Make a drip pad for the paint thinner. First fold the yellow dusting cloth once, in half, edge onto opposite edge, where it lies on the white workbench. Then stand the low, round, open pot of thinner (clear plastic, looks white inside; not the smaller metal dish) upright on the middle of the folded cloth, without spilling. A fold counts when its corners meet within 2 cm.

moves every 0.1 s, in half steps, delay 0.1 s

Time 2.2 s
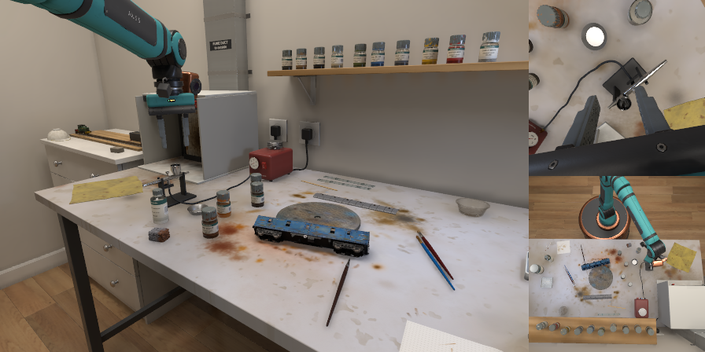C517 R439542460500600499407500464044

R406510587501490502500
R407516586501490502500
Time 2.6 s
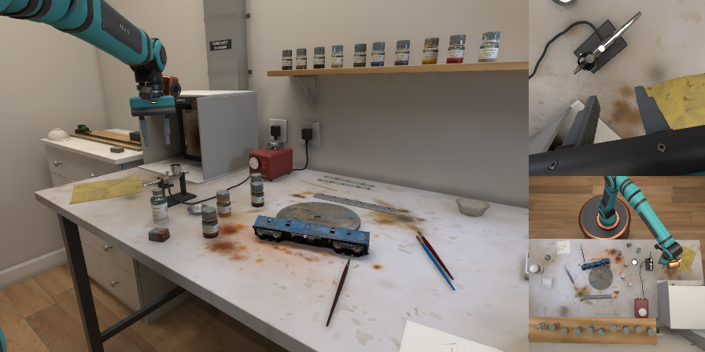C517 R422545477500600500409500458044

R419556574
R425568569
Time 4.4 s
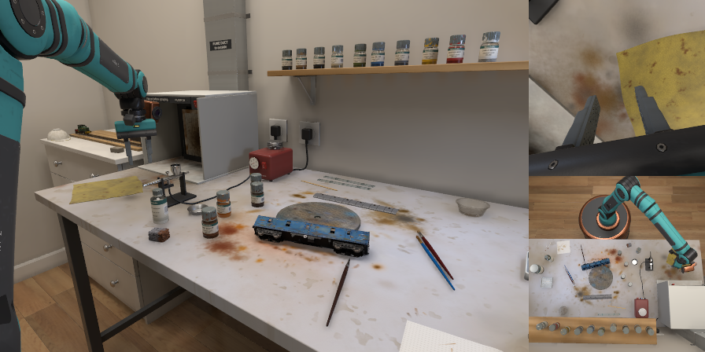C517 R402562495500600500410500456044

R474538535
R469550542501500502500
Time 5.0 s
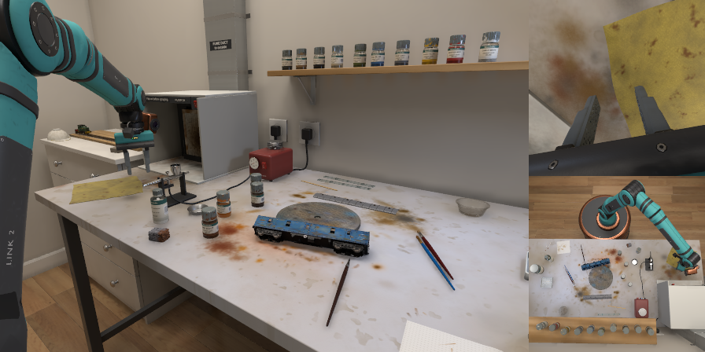C517 R396574505500600500410500456044

R495542507
R498524501
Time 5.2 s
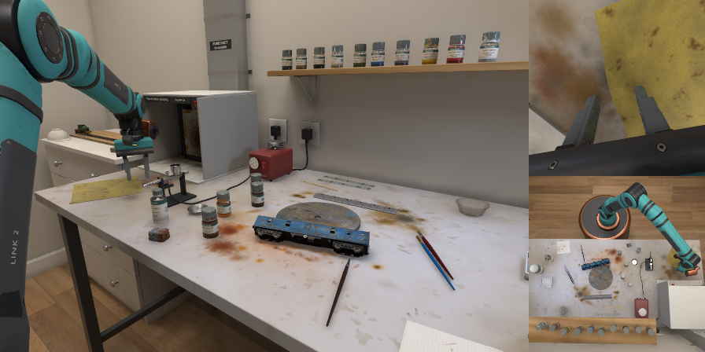C517 R394579507500600500410500456044

R500506500
R502502499500500500487
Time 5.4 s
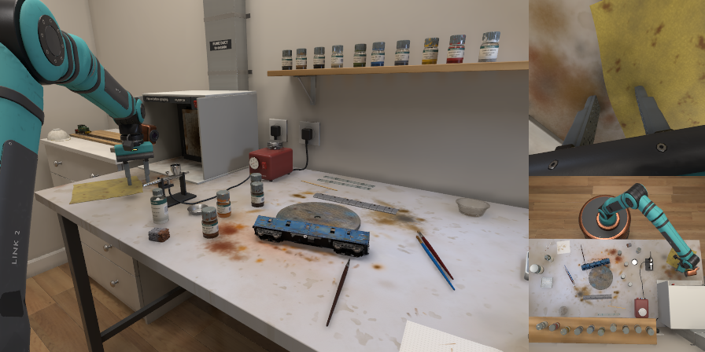C517 R394582507500600500410500456044

R502500499
hold
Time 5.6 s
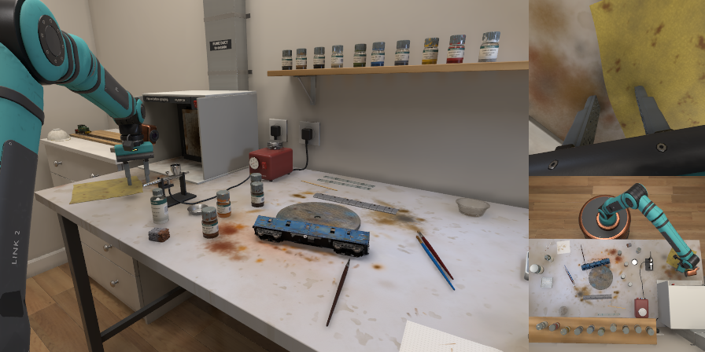C517 R394582507500600500410500456039

hold
R500502500502500499488
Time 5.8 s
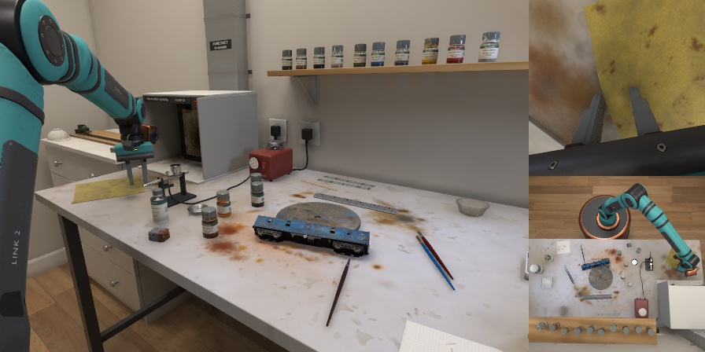C517 R394582507500600500410500456031

hold
R500502497500500500490
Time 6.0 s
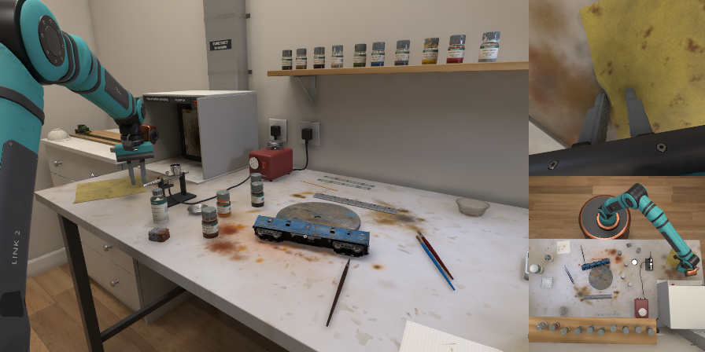C517 R394582507500600500410500456020

hold
R502502499500500500497
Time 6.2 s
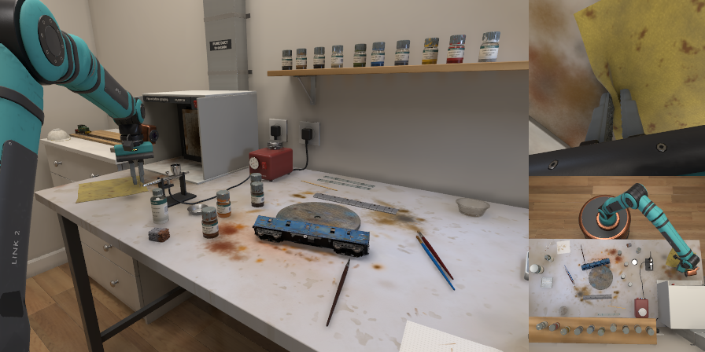C517 R394582507500600500410500456011

hold
hold
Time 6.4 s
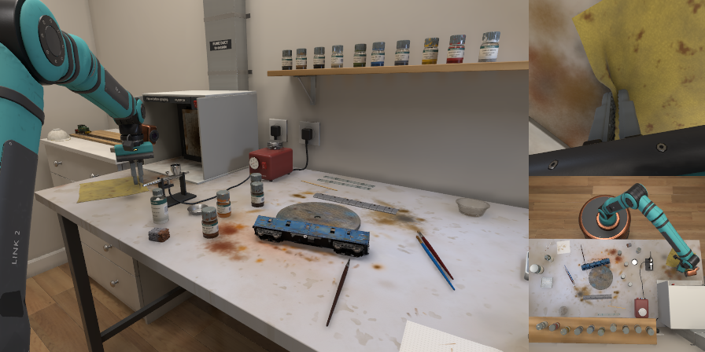C517 R394582507500600500410500456006

hold
R500498497
R499494498
R495476497
R489458493
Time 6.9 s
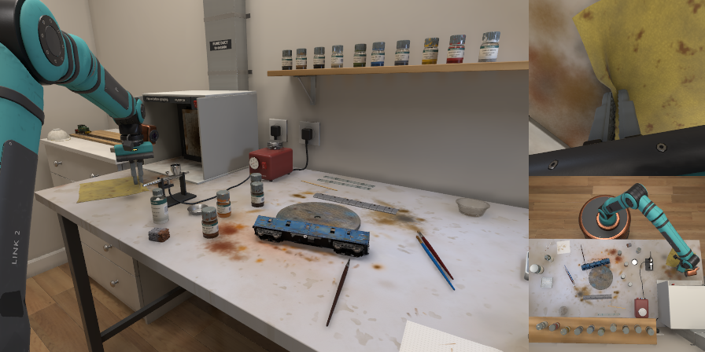C517 R394582507500600500410500456006

R477444487
R467446480
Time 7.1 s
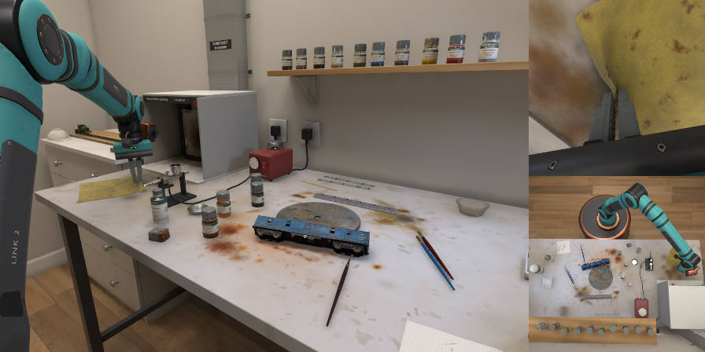C517 R393579507500600500410500456006

R453454476
R444460471
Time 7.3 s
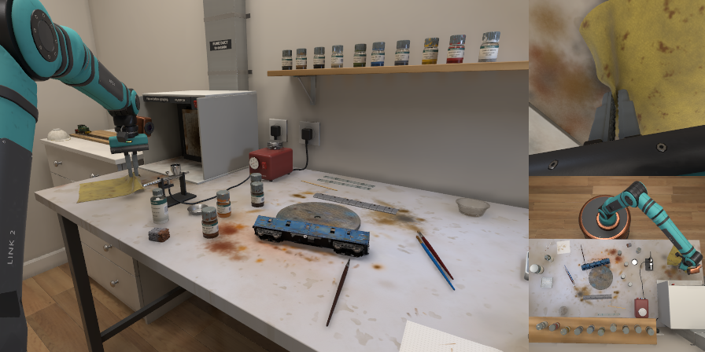C517 R391575506500600500410500456006

R434470468
R430480466
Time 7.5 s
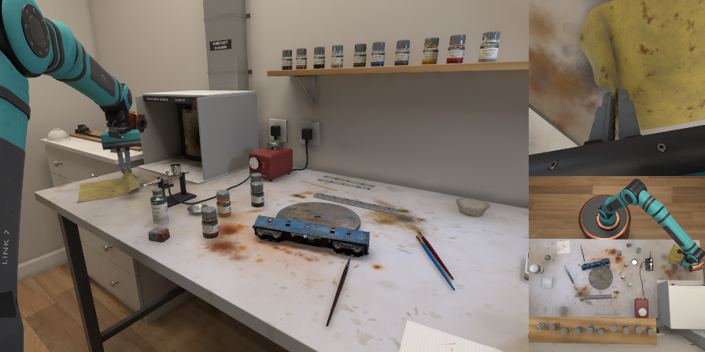C517 R385570503500600500410500456006

R427492466
R429500464
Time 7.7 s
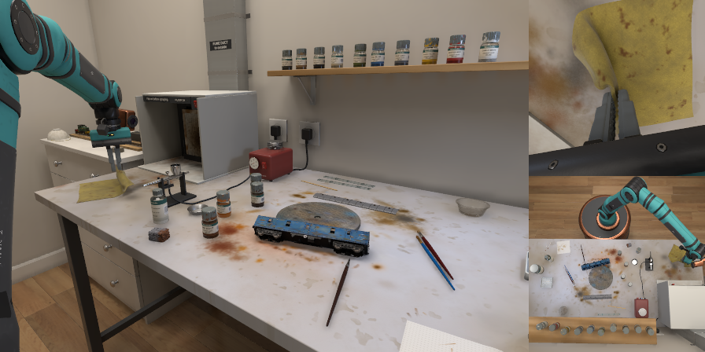C517 R379569500500600500410500456006

R432510465
R436520467
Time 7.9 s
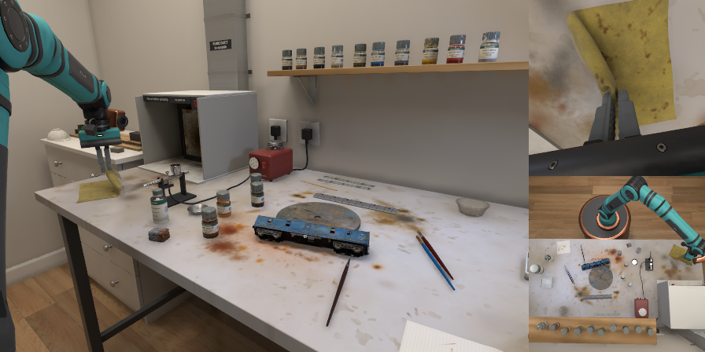C517 R372569497500600500410500456006

R445530472
R456538476
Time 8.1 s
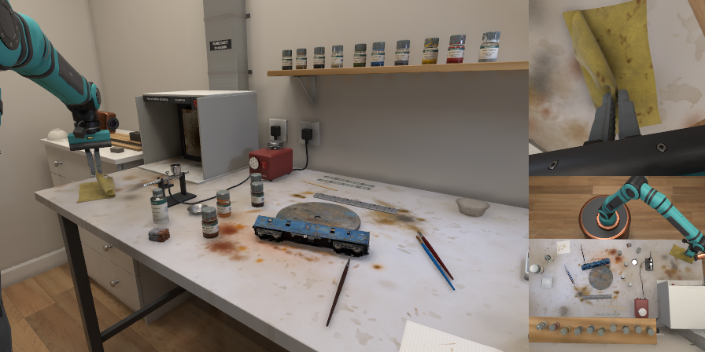C517 R366570494500600500410500456006

R469542484
R480542488
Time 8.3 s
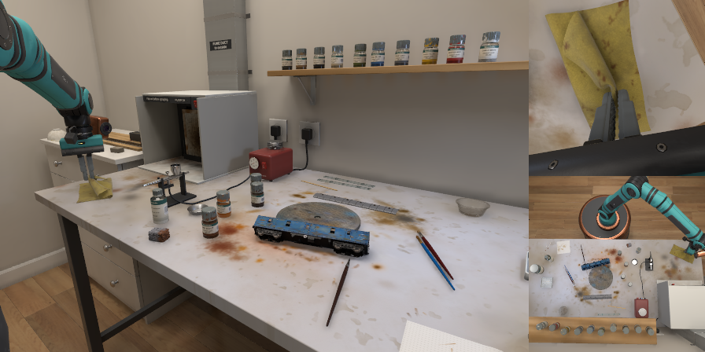C517 R361574492500600500410500456006

R489530493
hold
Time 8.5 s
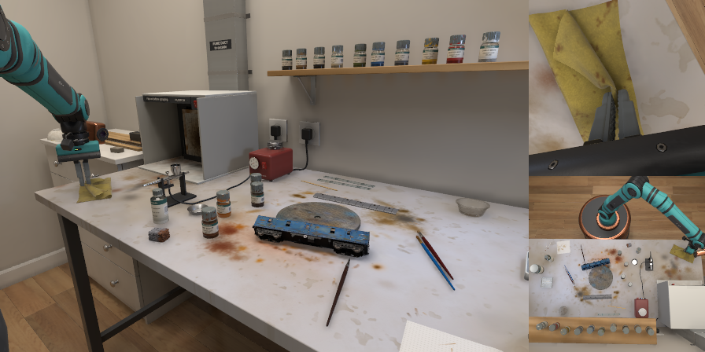C517 R359578491500600500410500456006

hold
hold
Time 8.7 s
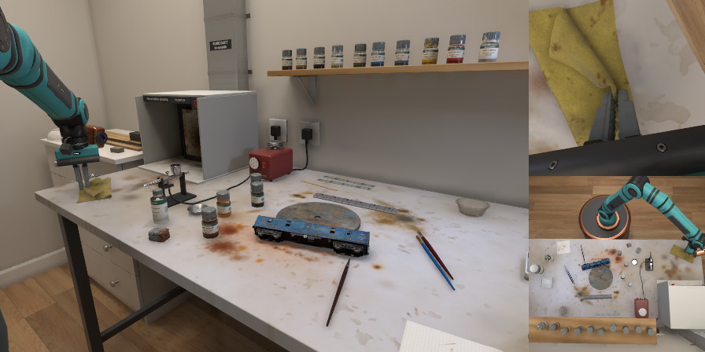C517 R358580491500600500410500456006

hold
R500498497500500500530
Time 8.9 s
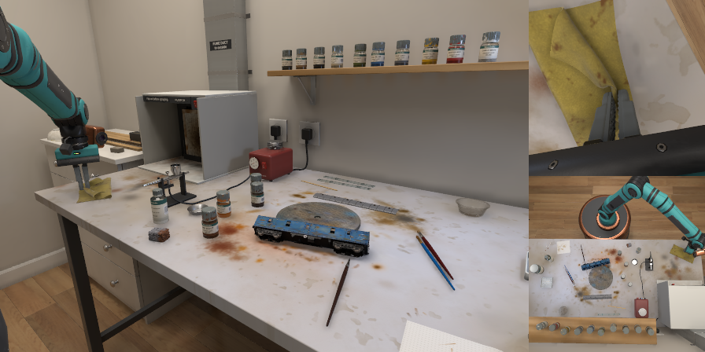C517 R358580491500600500410500456006

R499498496500500500540
R496500495500500500540
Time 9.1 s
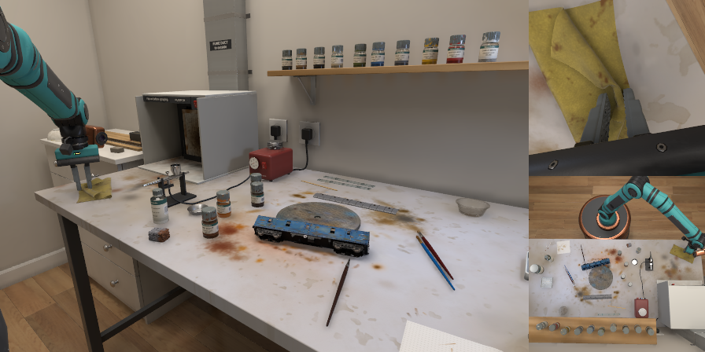C517 R358580490500600500410500456029

R496500495501500502540
R496500495501500502526
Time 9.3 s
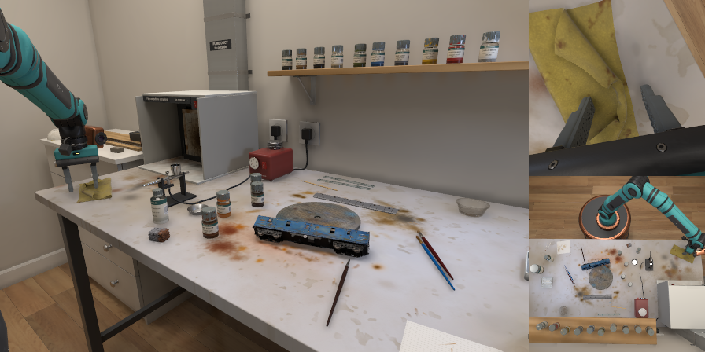C517 R358580490500600500410500456058

R495500497
R492500503
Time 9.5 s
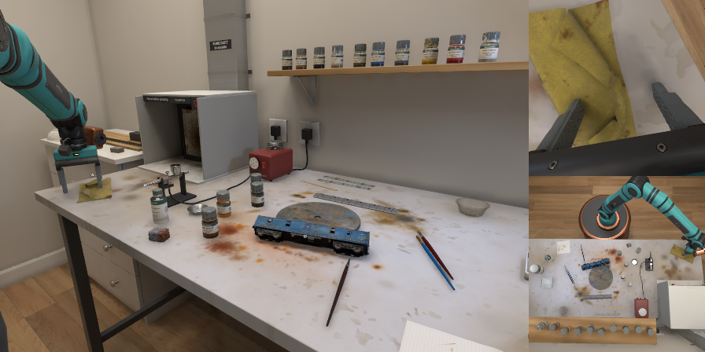C517 R357581490500600501410500456084

R487502513
R477500529
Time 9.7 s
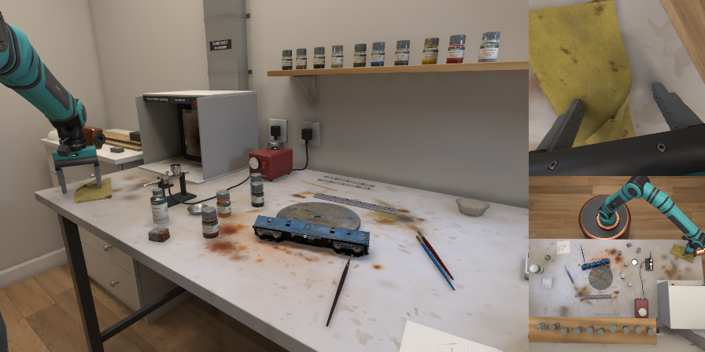C517 R356581490500600501410500456084

R465498543
R458498551
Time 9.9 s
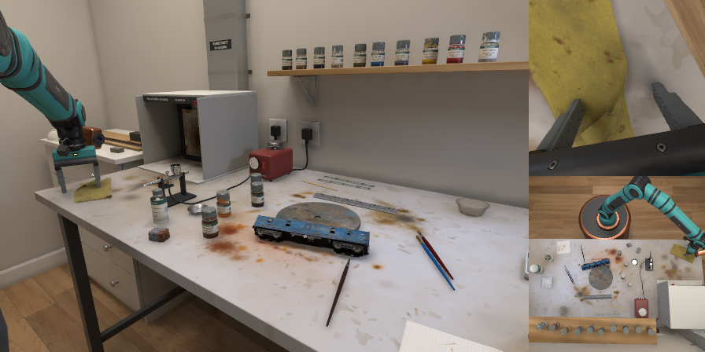C517 R354581493500600501410500456084

R457498546
R465492530
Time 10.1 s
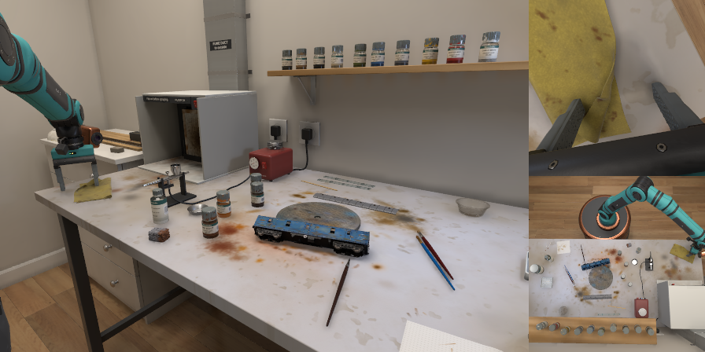C517 R350581498500600500410500456084

R480486513
R505486491
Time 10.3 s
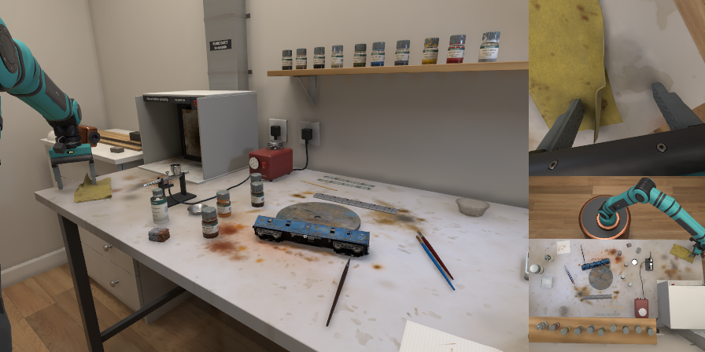C517 R347581501500600500410500456084

R530490474
R546498458
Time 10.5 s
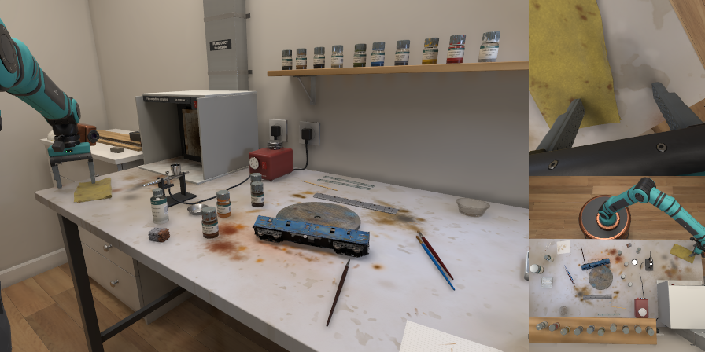C517 R347580500500600500410500456084

R552504449
R545506444
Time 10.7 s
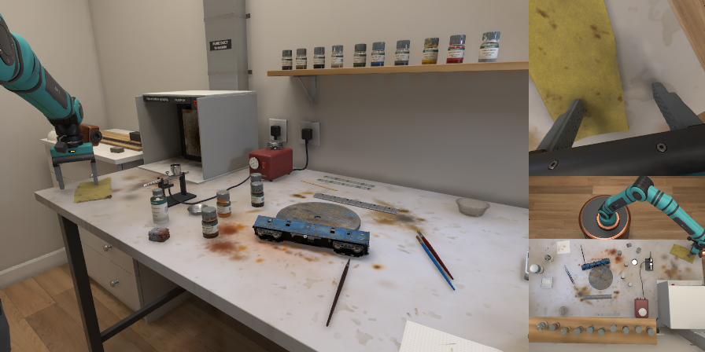C517 R352580496499600501410500456084

R535504442
R526502436
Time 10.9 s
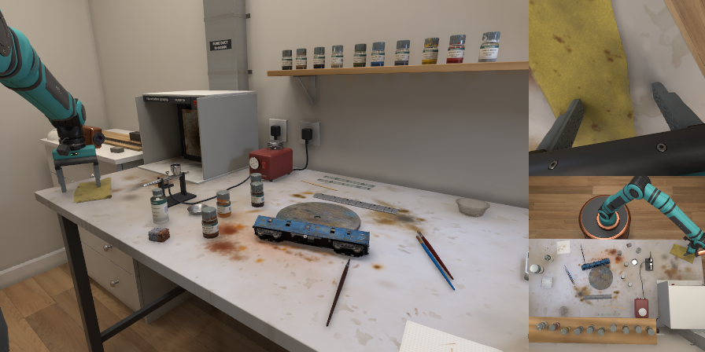C517 R355581491499600501410500456084

R521498433
R517498431
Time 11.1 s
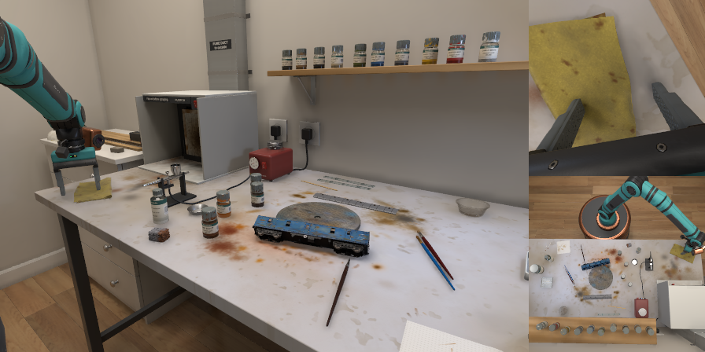C517 R358582485499600501410500456084

R514496433
R508492443
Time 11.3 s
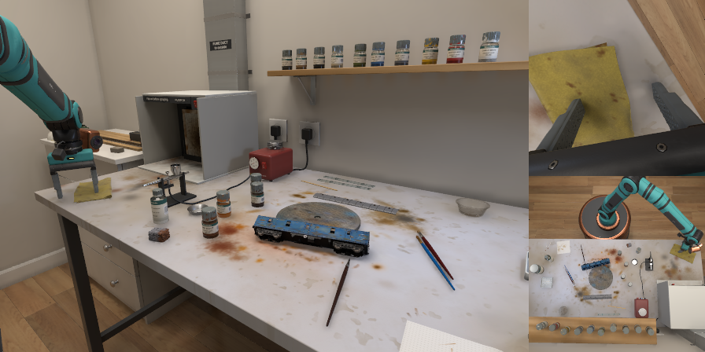C517 R359581479499600501410500456084

R507484454
R505458468
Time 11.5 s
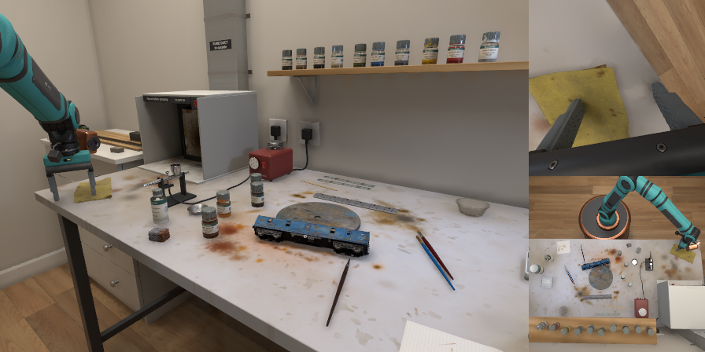C517 R360581474499600501410500456084

R510430480499500498508
R525402496
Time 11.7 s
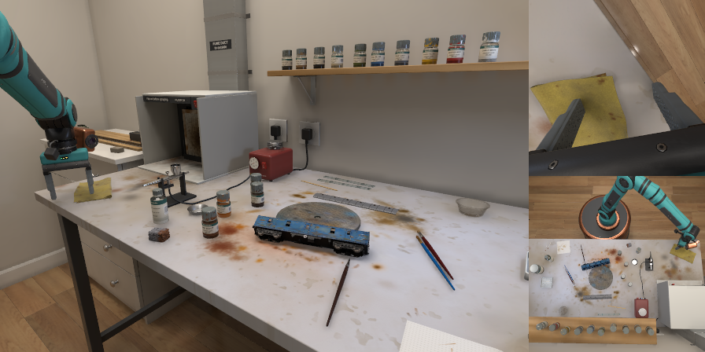C517 R360577471500600501410500456086

R543392509
R552396518
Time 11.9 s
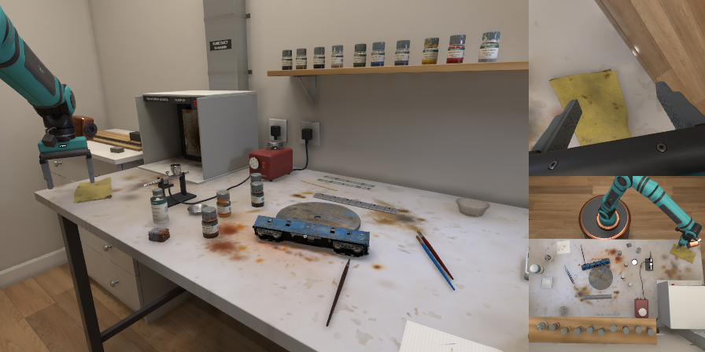C517 R362568471500600501410500456092

R548410516
R530442509
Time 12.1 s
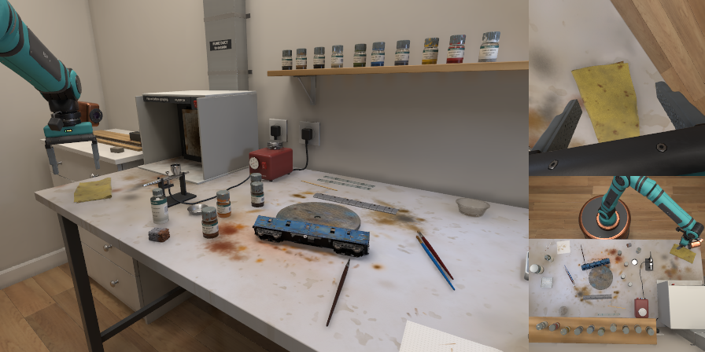C517 R367559473500600500410500456092

R514474504
hold
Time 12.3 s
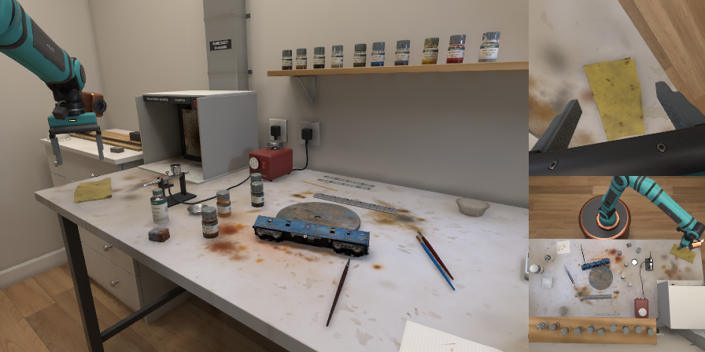C517 R370554474500600500410500456092

hold
hold
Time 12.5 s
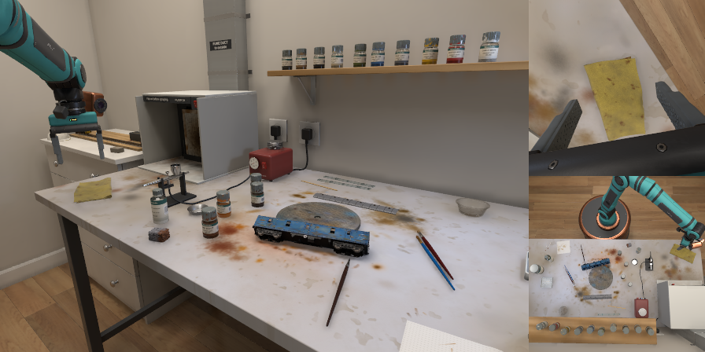C517 R370554474500600500410500456092

R528496491503506500500
R559494484504510502500
R595490476506514501500
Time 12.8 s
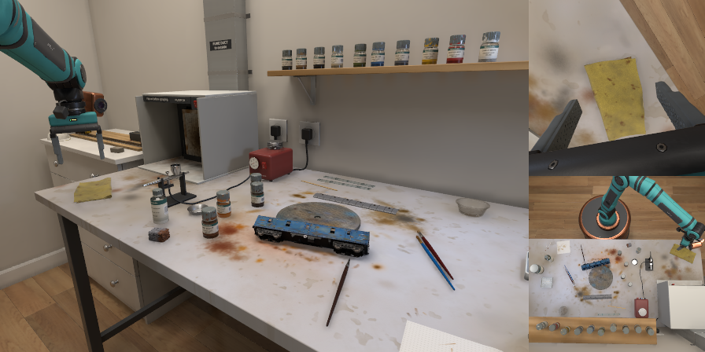C517 R371554474500600501410500457092

R612490471507518502500
R623490469507520499500
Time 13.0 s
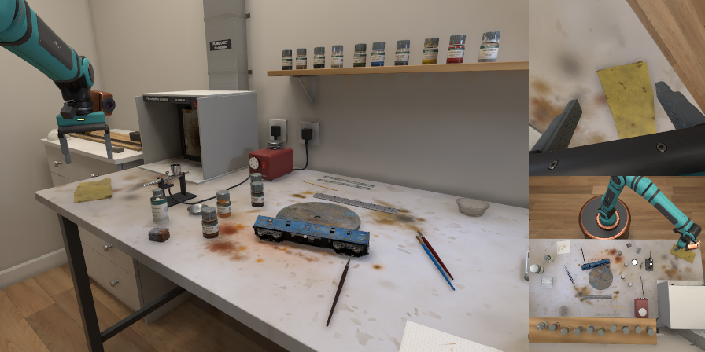C517 R379553472500600502408501461092

R628490468508520501500
R628490468507520499500
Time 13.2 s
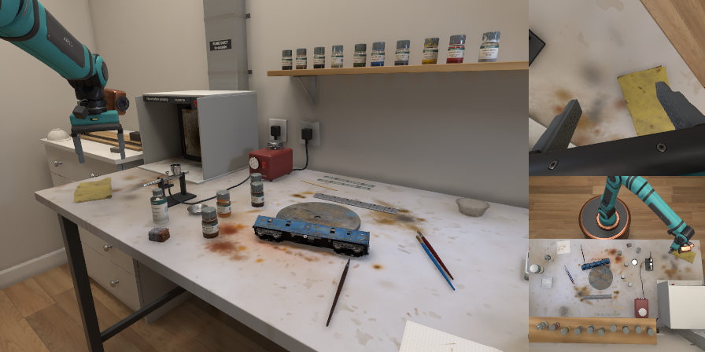C517 R390553469499600505406501467092

R628490468507520499500
R626488467507520499500
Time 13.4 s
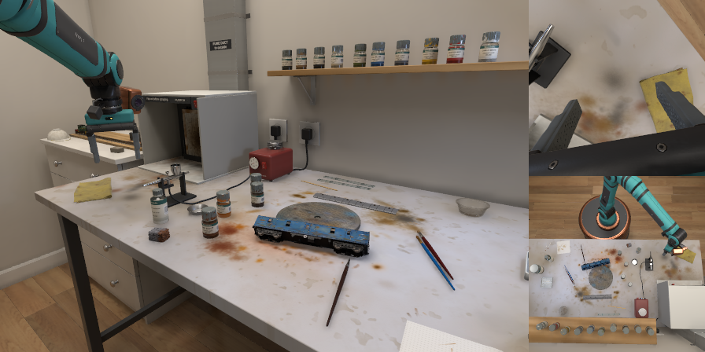C517 R402552466499600507404501473092

R626490467507520499500
R626490467507520499500
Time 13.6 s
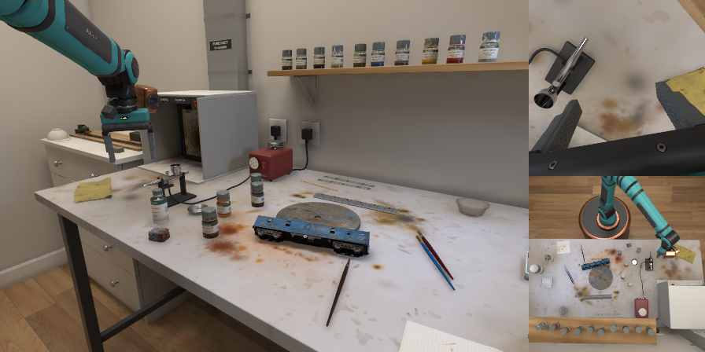C517 R413551464499600509402501479092

R628490468507520499500
R628490468507520499500
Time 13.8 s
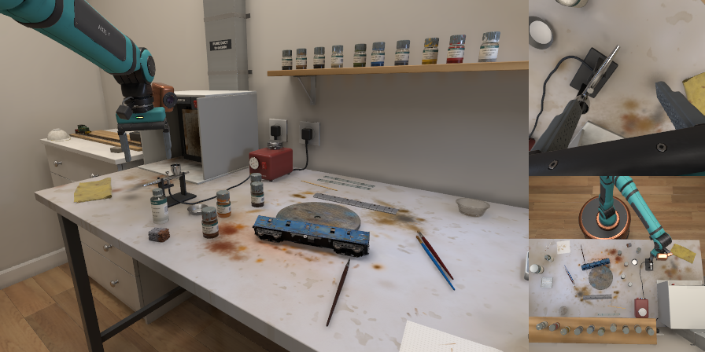C517 R425550460500599512401501486092

R628490468507520499500
R628490468507520499500
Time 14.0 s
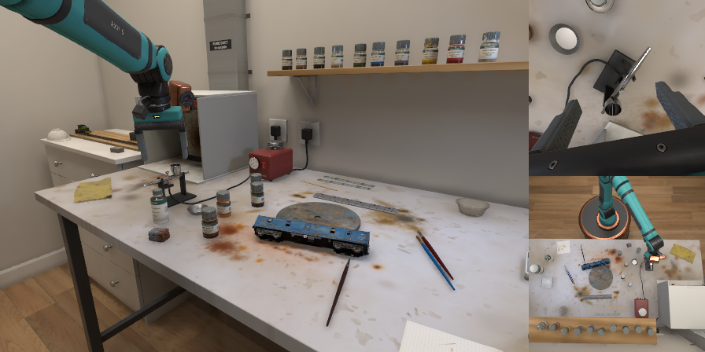C517 R437550458500599514400501492092

R628490468507520499500
R628490468507520499500
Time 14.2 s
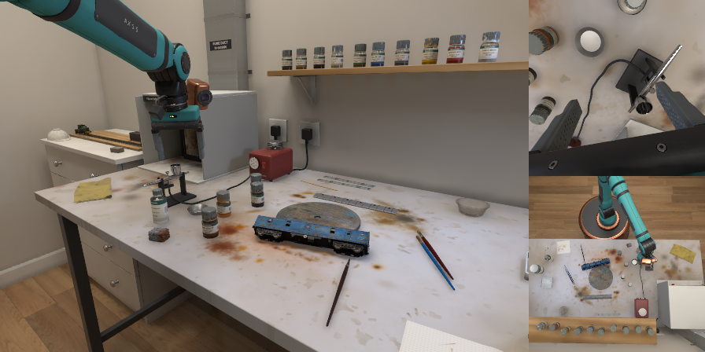C517 R448549455501599516400501499092

R628490468507520499500
R628490468507520499500
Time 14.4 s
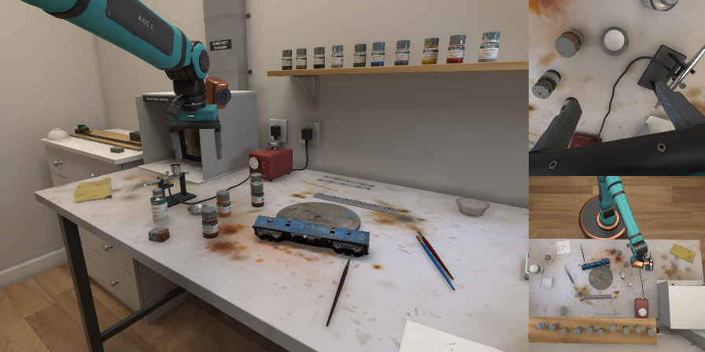C517 R457548453501598518400500504092

R628492468507520499500
R626492467506520498500
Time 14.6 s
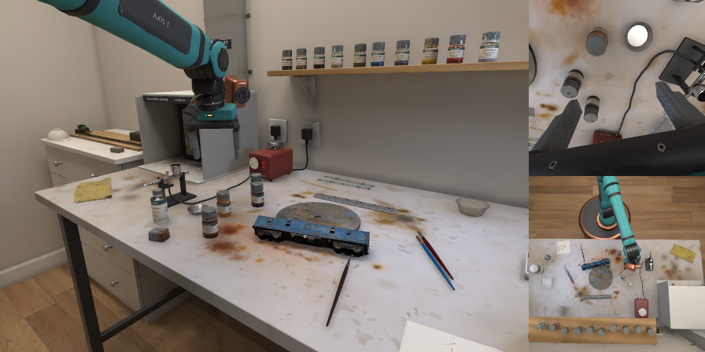C517 R472548449502598521401500512092

R626494467508520497500
R628494468506520495500
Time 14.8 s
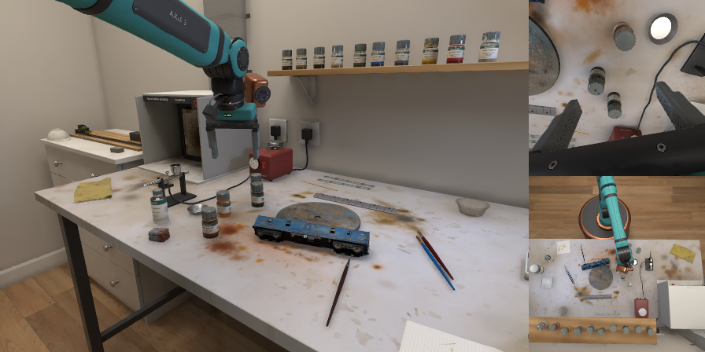C517 R484547446503597523402499518092

R629496467506520495500
R629496467506520495500
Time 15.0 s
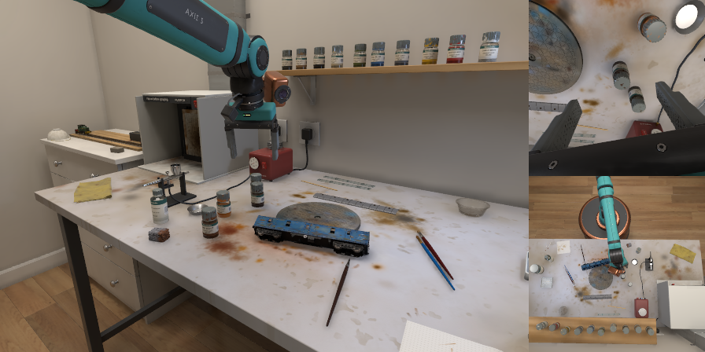C517 R496547443505597525403499524092

R629496467506520495500
R628494468506520495500
